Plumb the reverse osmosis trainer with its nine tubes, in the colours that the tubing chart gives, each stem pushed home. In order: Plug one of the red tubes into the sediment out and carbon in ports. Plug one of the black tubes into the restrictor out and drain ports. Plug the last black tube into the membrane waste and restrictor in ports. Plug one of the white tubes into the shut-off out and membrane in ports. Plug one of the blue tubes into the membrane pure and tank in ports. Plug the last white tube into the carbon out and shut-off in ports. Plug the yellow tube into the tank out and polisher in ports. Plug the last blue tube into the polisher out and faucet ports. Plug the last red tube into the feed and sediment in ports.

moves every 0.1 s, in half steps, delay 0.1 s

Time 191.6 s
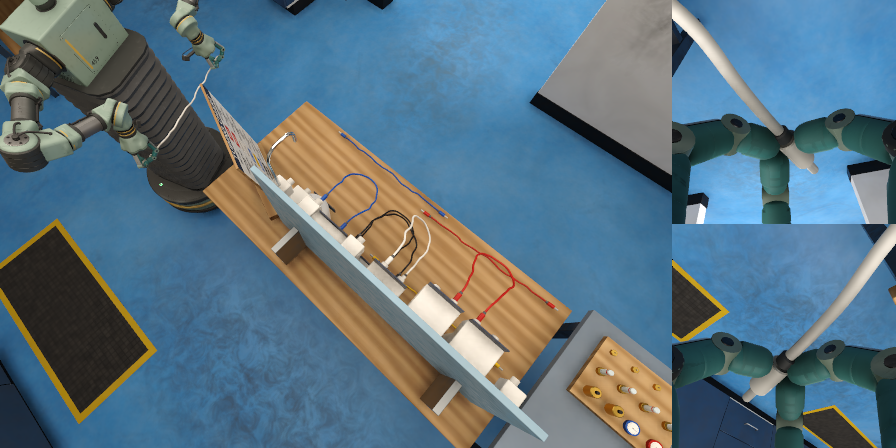C571 R303781417492597476592498460008t500484632i507507631m493508630e272694379 L362781538513597519411503546009t500516632i509493631m496491629e372694588

B503559452
B503557454
B502554456
B502551458
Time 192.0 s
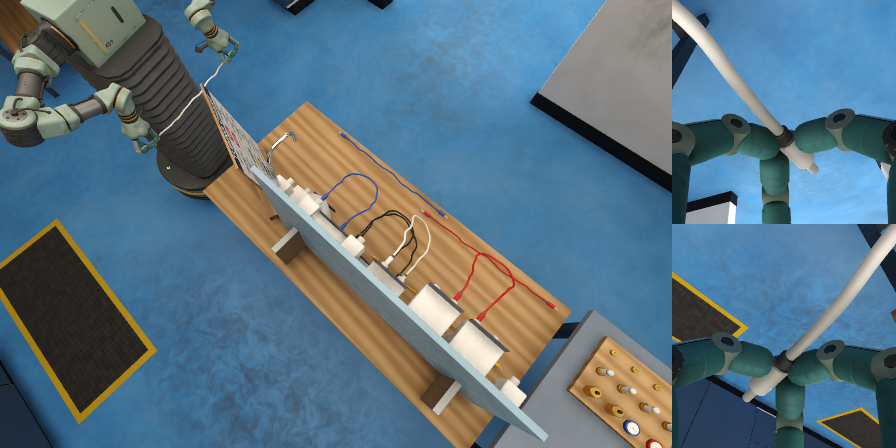C571 R301781432489597477585498448008t500484632i507507631m493508630e265694399 L377781544516597517419503558009t500516632i509493631m496491629e393694592

B502548461
B501545464
B501541467
B501538469
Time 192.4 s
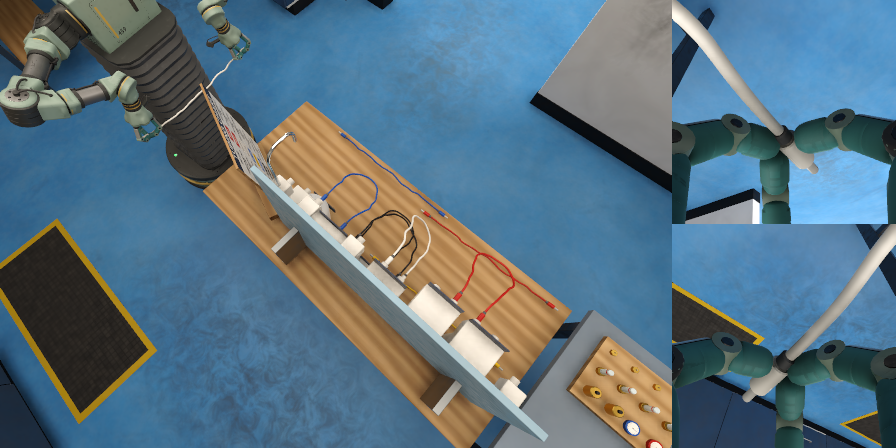C571 R301781444486597478579498439008t500484632i507507631m493508630e261694415 L388781548518597516425503567009t500516632i509493631m496491629e409694593

B501534472
B501530475
B501526479
B500523482
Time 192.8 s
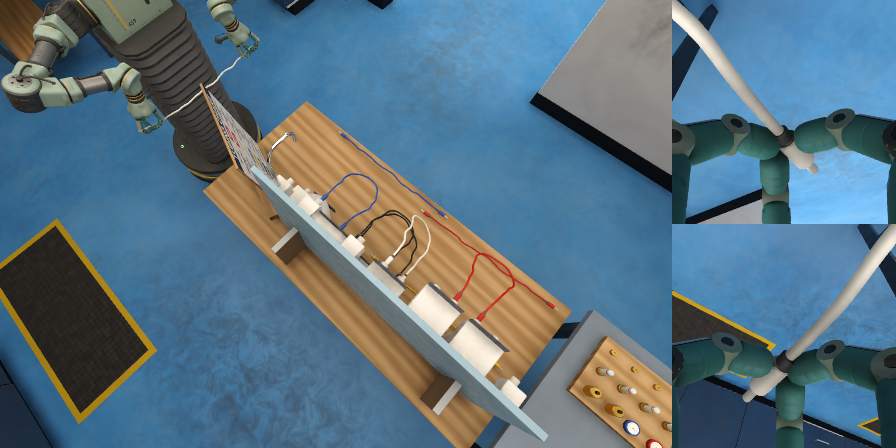C571 R302781453485597479575498433008t500484632i507507631m493508630e260694426 L396781549519597514431503572009t500516632i509493631m496491629e421694593

B500519485
B500514488
B500510492
B500506495
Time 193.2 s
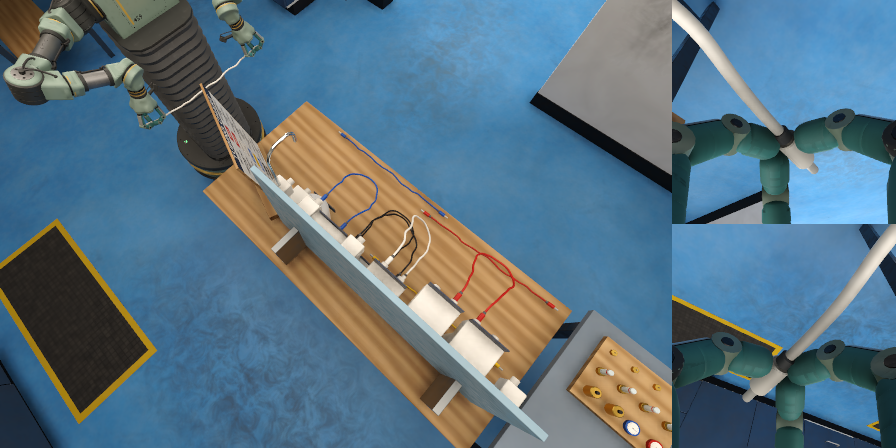C571 R302781457484597480572498431008t500484632i507507631m493508630e259694432 L400781550519597513433503574009t500516632i509493631m496491629e426694593

hold
B500503498
B500506495
B500511491
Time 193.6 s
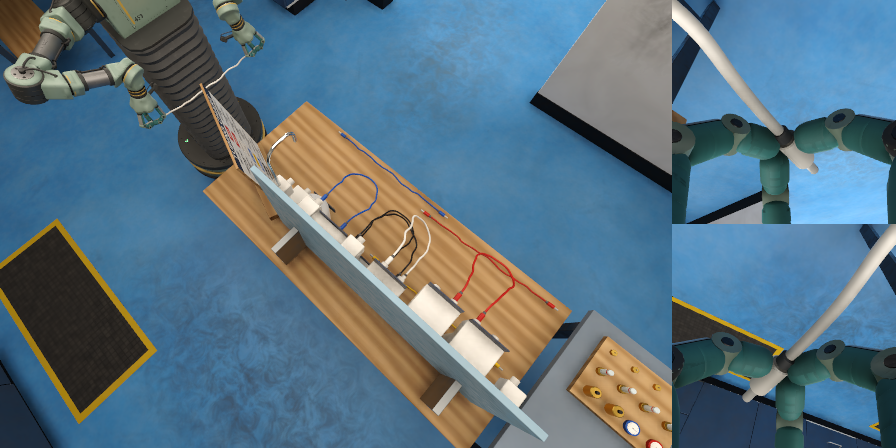C571 R302781457484597480571498430008t500484632i507507631m493508630e259694434 L401781549520597514434503575009t500516632i509493631m496491629e428694593

B500515488
B500519484
B501523480
B501528477
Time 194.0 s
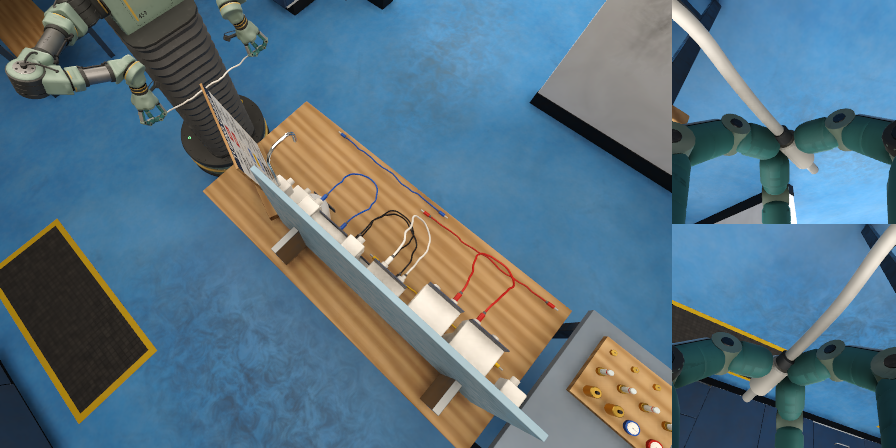C571 R302781463483597481568498427008t500484632i507507631m493508630e259694441 L406781550520597512438503578009t500516632i509493631m496491629e434694592

B501532474
B501535471
B501538468
B501542465
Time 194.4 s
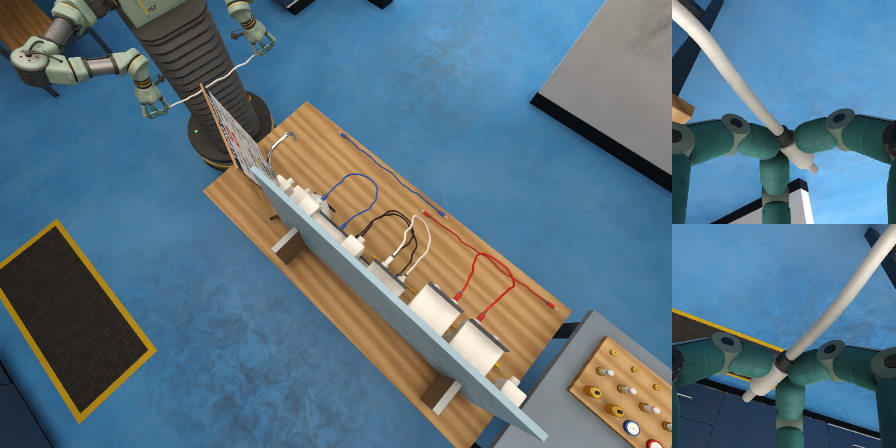C571 R304781472481597483562498421008t500484632i507507631m493508630e259694453 L415781550521597511444503583009t500516632i509493631m496491629e447694589

B501546462
B502549460
B502552457
B502555455
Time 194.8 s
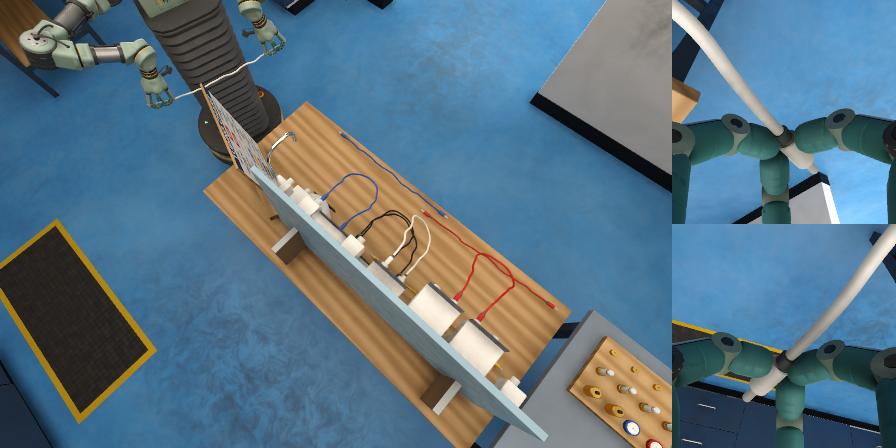C571 R308781484479597485552498415008t500484632i507507631m493508630e261694471 L427781549522597508455503589009t500516632i509493631m496491629e464694584

B502558452
B503561450
B503563448
B503565446
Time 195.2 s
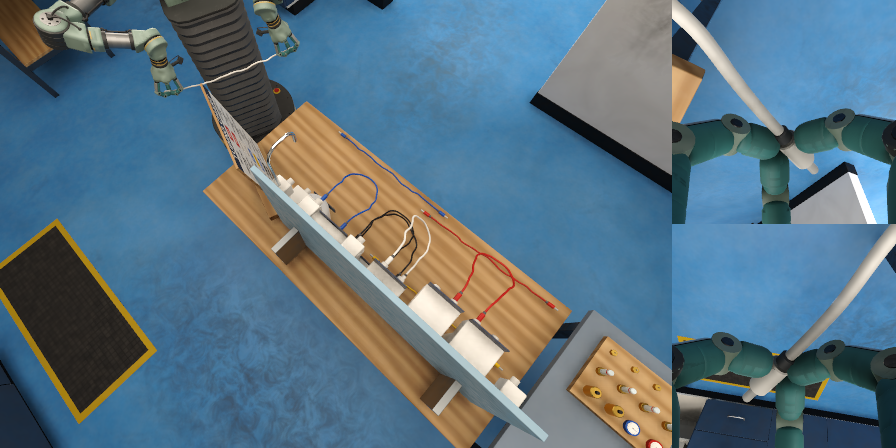C571 R316781499477597488539498408008t500484632i507507631m493508630e267694493 L442781546523597505468503595009t500516632i509493631m496491629e484694575

B503567444
B504569443
B504570442
B504571441
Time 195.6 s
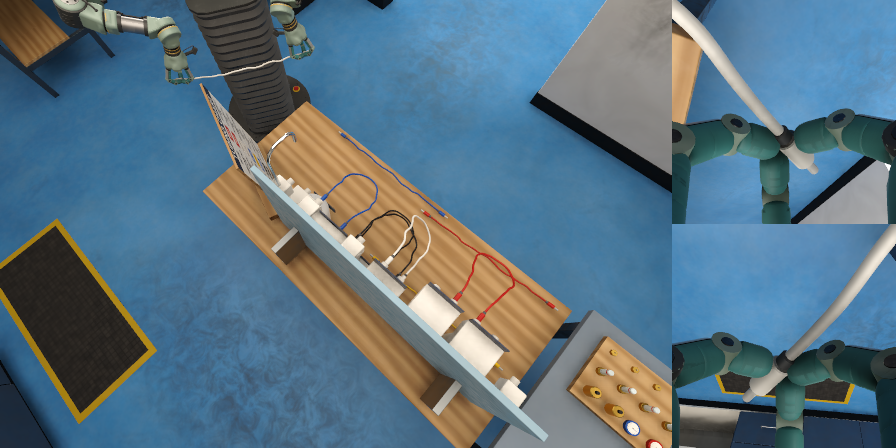C571 R326781514476597492523498403008t500484632i507507631m493508629e277694516 L459781539524597501484503599009t500516632i509493631m496491629e505694561

B504573440
B504574439
B504574439
B504574439
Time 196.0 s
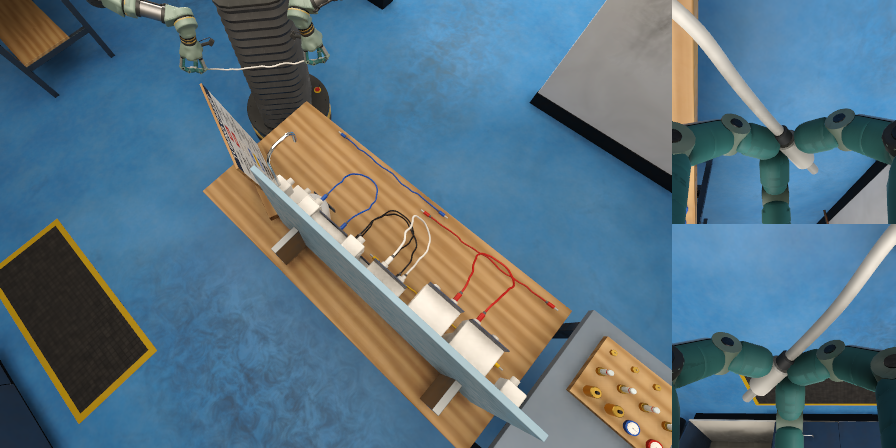C571 R340781528475597496505498400008t500484632i507507631m494508629e293694539 L476781529523597497502503600009t500516632i509494631m496491629e524694542

B504574439
B504574438
B504574439
B504573440
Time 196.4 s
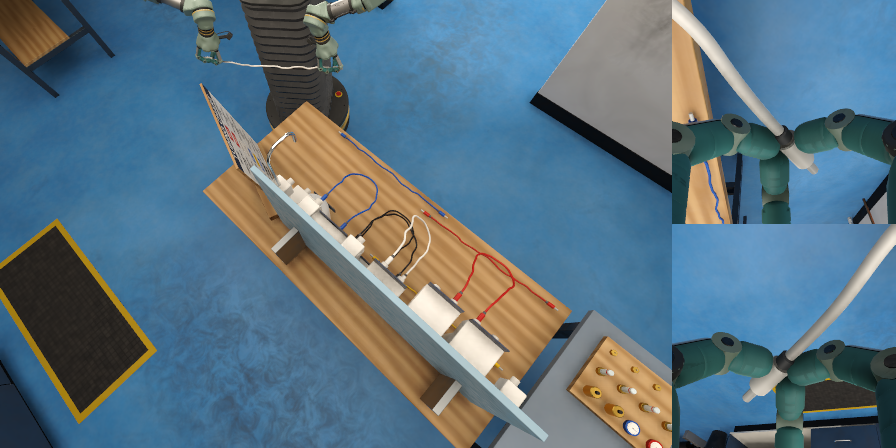C571 R357781539474597501487498401008t500484632i507507631m494508629e312694559 L490781516522597493520503598009t500516632i509494631m496491629e540694520

B504572440
B504571441
B504570442
B504568444
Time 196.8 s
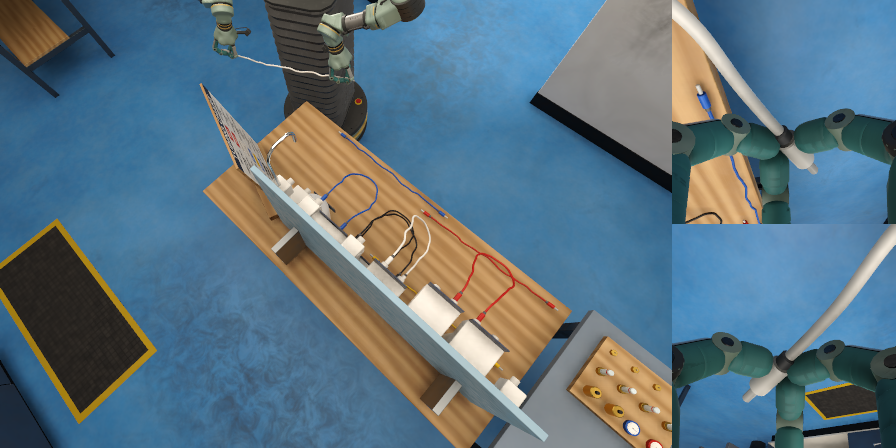C571 R375781547475597506470498405008t500484632i507507631m494508629e334694574 L502781501521597489537503593009t500516632i509494631m496491629e552694496

B504566445
B503564447
B503562448
B503560451
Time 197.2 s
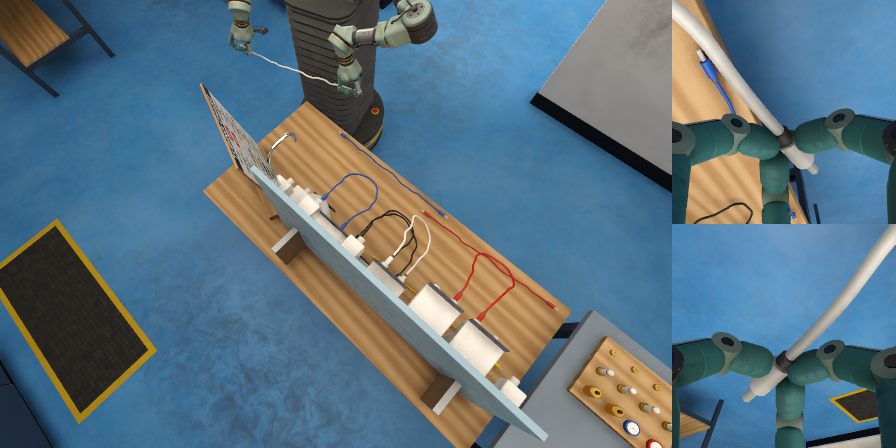C571 R391781551476597510455498411008t500484632i507507631m494508629e355694585 L509781485519597486551503586009t500516632i509494631m496491629e558694473

B502557453
B502554455
B502551457
B502548460
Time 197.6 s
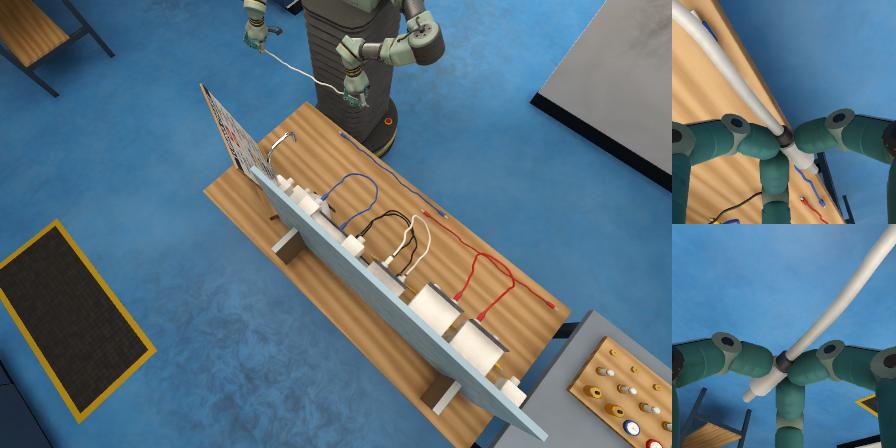C571 R406781553478597513444498417008t500484632i507507631m494508629e375694591 L514781472516597483562503578009t500516632i509494631m496491629e561694453

B501545463
B501541466
B501537469
B501534472
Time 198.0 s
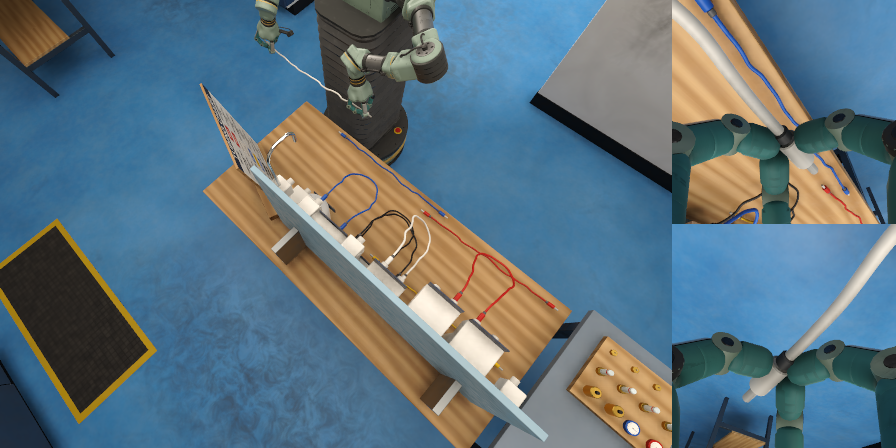C571 R418781553479597515435498424008t500484632i507507631m494508629e390694594 L517781461515597482570503571009t500516632i509494631m496491629e561694438

B501530476
B501526479
B500522482
B500518485
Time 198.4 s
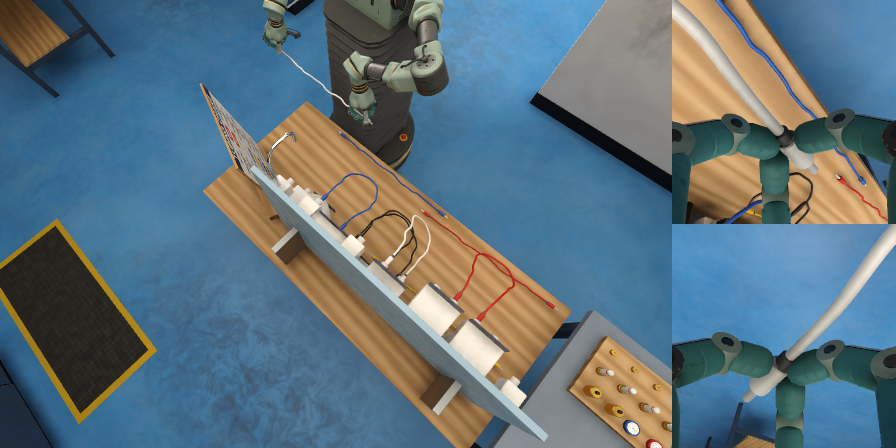C571 R425781552480597516431498428008t500484632i507507631m494508629e400694595 L518781454513597481575503567009t500516632i509494631m496491629e561694428

B500514489
B500510492
B500505495
hold
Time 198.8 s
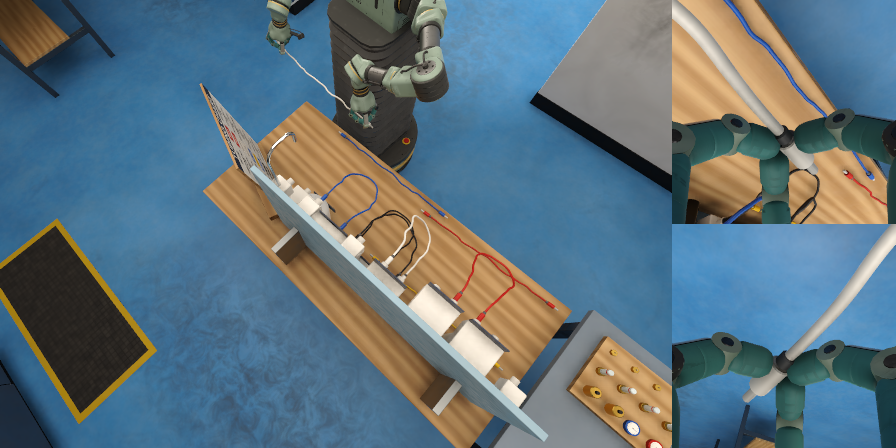C571 R428781552480597517429498430008t500484632i507507631m494508629e404694595 L518781451513597480576503565009t500516632i509494631m496491629e560694424

hold
hold
hold
hold
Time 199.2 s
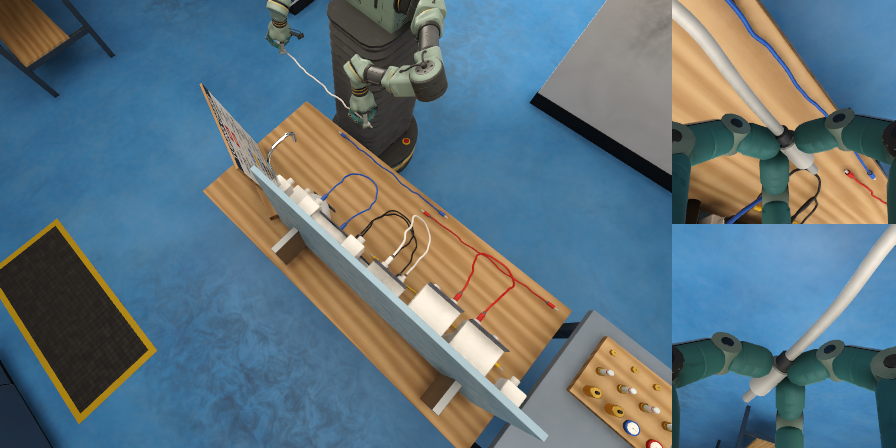C571 R427781552481597517429498430008t500484632i507507631m494508629e404694595 L517781452513597480576503565009t500516632i509494631m496491629e560694424

hold
B500502500
B500507500
B501512500
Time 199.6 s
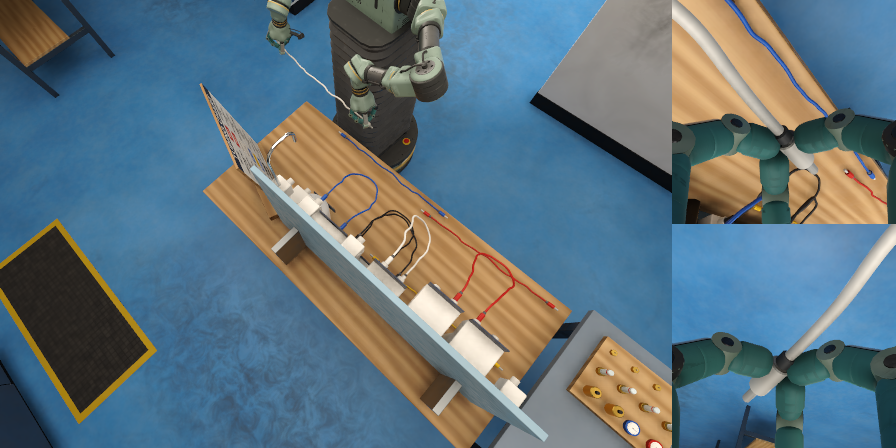C571 R428781552481597516429498430008t500484632i507507631m494508629e405694594 L518781451513597480576503565009t500516632i509494631m496491629e561694423

B501517501
B501523501
B501528501
B502533502
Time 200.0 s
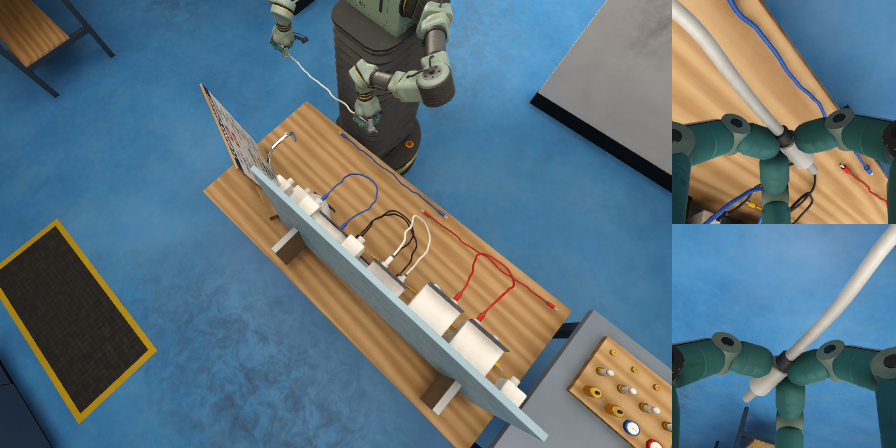C571 R434781544481597517429498430008t500484632i507507631m494508629e410693587 L524781444513597480576503565009t500516632i509494631m496491629e567694416

B502537502
B502542502
B502546502
B502550502
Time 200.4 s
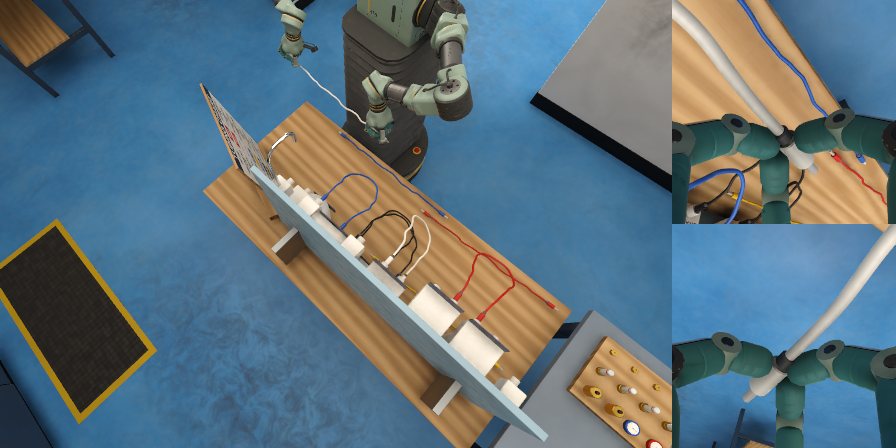C571 R445781530481597516429498429008t500484632i507507631m494508629e421694573 L536781430513597480576503565009t500516632i509494631m496491629e579694403

B502554502
B503557503
B503560503
B503564503
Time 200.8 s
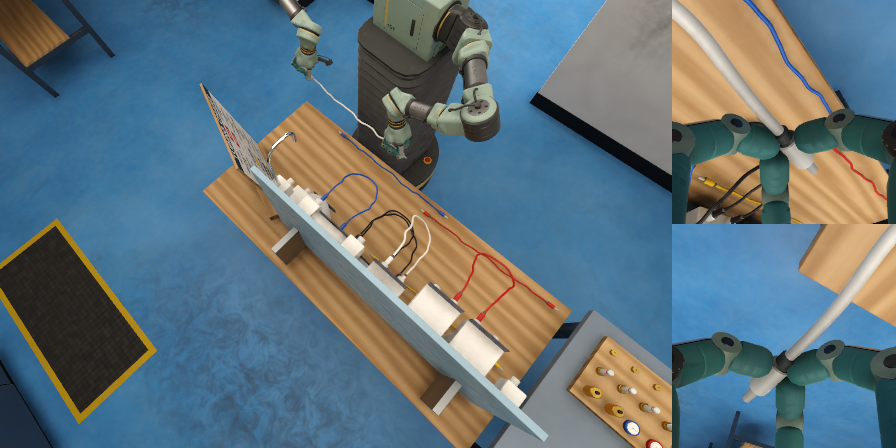C571 R461781511480597516430498429008t500484632i507507631m494508629e437694554 L553781412513597480575503566009t500516632i509494631m496491629e595694385

B503567503
B503568503
B503570503
B504572503
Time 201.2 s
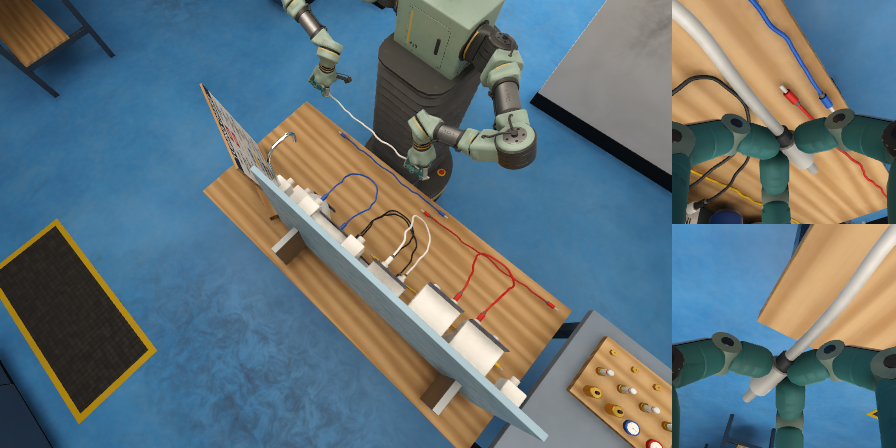C571 R480781488480597516430498428008t500484632i507507631m494508629e455694531 L573781390514597481575503566009t500516632i509494631m496491629e616694363

B504573504
B503573504
B503573503
B503574503
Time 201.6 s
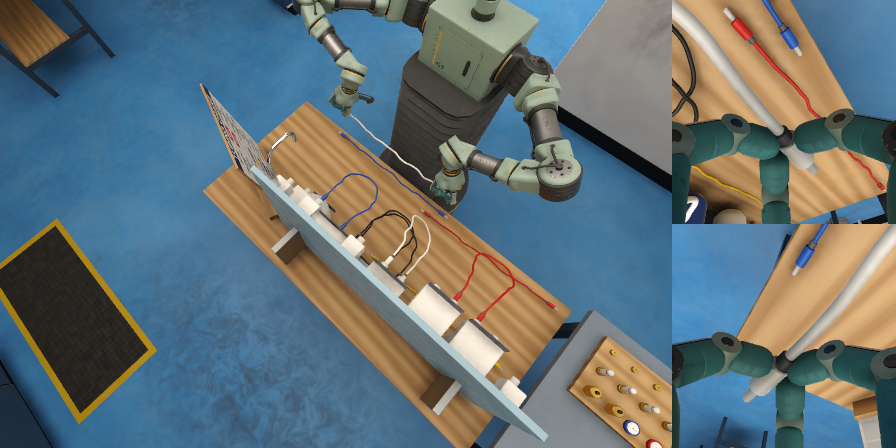C571 R500781464480597516431498428008t500484632i507507631m494508629e476694506 L594781366514597481574503567009t500516632i509494631m496491629e638694340

B503573503
B504572504
B504571504
B503570503
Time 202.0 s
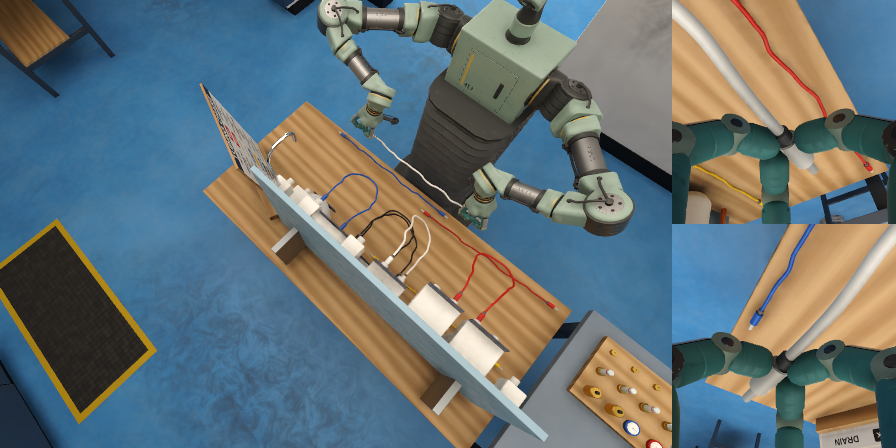C571 R521781440480597516432498427008t500484632i507507631m494508629e496694482 L616781343514597481573503568009t500516632i509494631m496491629e660694318

B503568503
B503565503
B503562503
B503560502
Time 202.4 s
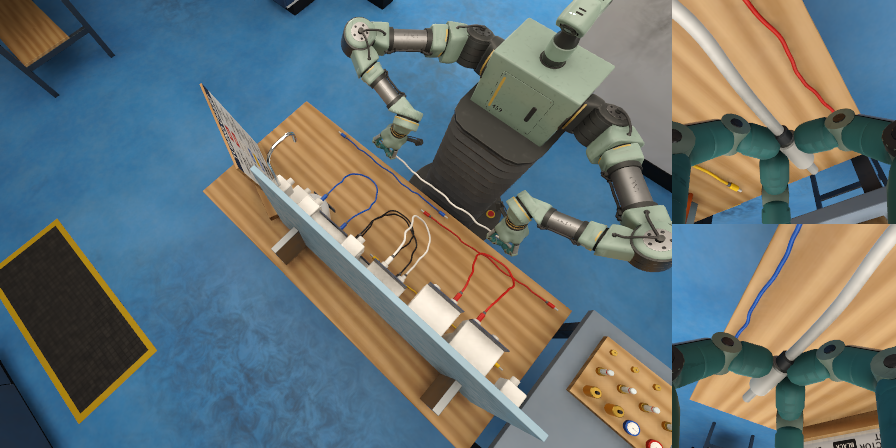C571 R541781418480597516433498426008t500484632i507507631m494508629e515694460 L636781322514597481573503569009t500516632i509494631m496491629e680694297

B503557502
B502553502
B502548503
B502544502
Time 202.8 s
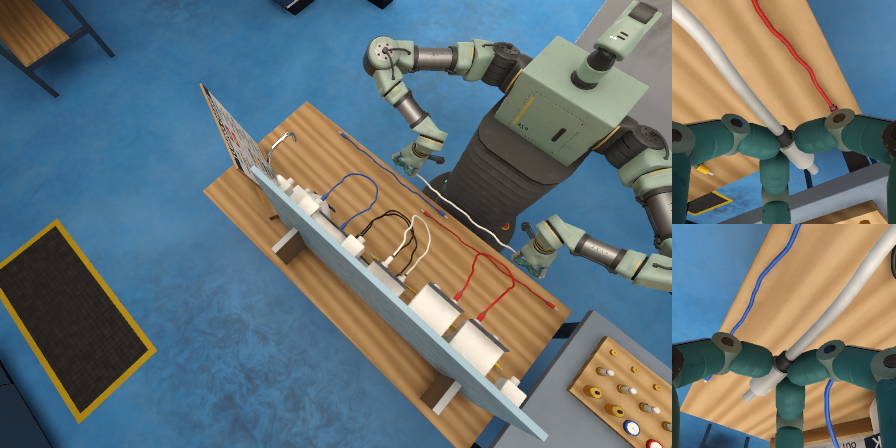C571 R556781400479597516433498426008t500484632i507507631m494508629e530694443 L653781305514597481572503569009t500516632i509494631m496491629e696694281

B502540502
B502536502
B502531502
B501526501
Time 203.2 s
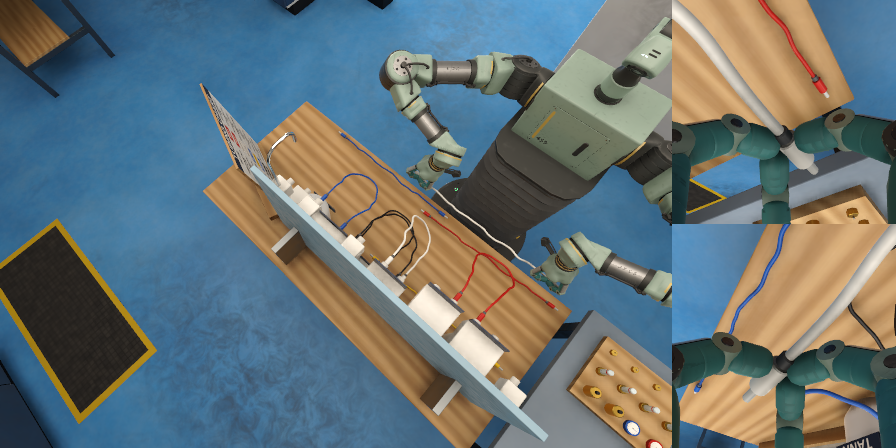C571 R567781389479597516434498425008t500484632i507507631m494508629e541694430 L664781294514597481572503569009t500516632i509494631m496491629e708694270

B501521501
B501516500
B500510500
B500505500
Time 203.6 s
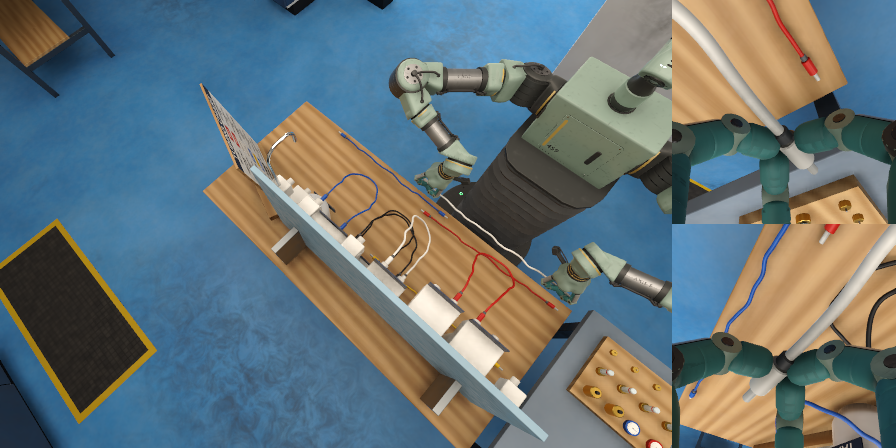C571 R572781383479597516434498425008t500484632i507507631m494508629e546694425 L669781289514597481572503570009t500516632i509494631m496491629e713694265

hold
hold
hold
hold
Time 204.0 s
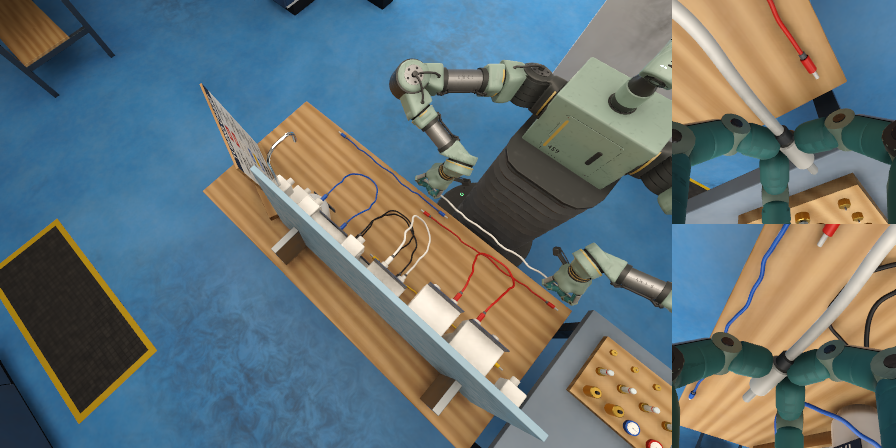C571 R572781383480597515434498425008t500484632i507507631m494508629e546694425 L669781289514597481572503570009t500516632i509494631m496491629e713694264

hold
R496476490499486499500 L487474504500512500500
R484454479500472497500 L472450509501526501500
R475434468499460496500 L458426515501538501500
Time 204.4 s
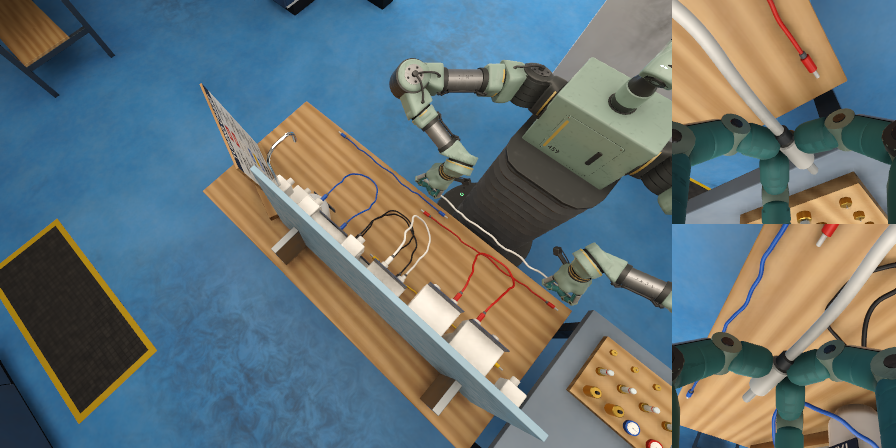C571 R571778382479597514438498422008t500484632i507507631m493508629e546692426 L667778289513597481575503566009t500516632i509494631m496491629e712692265

R473426462499454496500 L451416519501544501500
R474422458497452494500 L448412522501546501500
R472422454497450494500 L447412523503546503500
R474422449497448494500 L445414525503548503500
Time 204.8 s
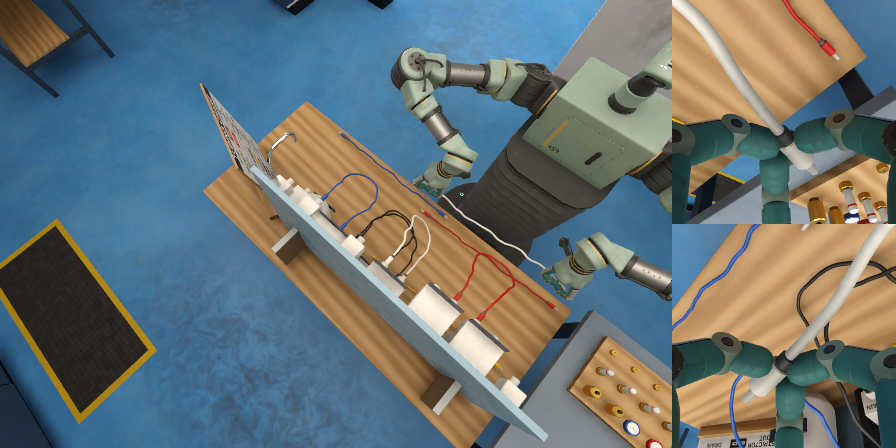C571 R567767375479598508460498409008t500484632i507507631m493508629e547687429 L659765292508598479589503546008t500516632i509494631m496491629e709683267

R475424445498448493500 L442418525503548503500
R477428441500448494500 L435424526501548504500
R478430437499450496500 L430428526501548504500
R481434431497448494500 L423434528501548504500e452480515
